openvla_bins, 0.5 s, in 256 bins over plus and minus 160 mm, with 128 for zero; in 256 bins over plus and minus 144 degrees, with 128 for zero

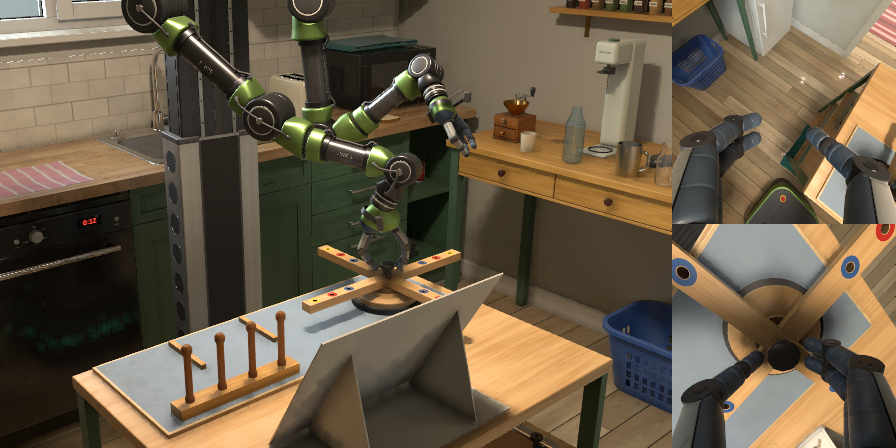R 121 95 1925, 16 93 33, 99 -14 -10, 43, tips 0 -31 145, 12 29 147, -12 29 147. L 341 -198 2124, 55 83 11, -30 32 -90, 49, tips 0 34 145, 12 -33 147, -12 -32 146. Base. Camera 847, 0 -94 -34

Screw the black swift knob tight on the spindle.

128 128 127 128 77 110 87 128 128 128 128 128 128 128 128 128 128 128 128 128 128 128 100 128 128 128 128 128 128 128 128 128 128 128 128
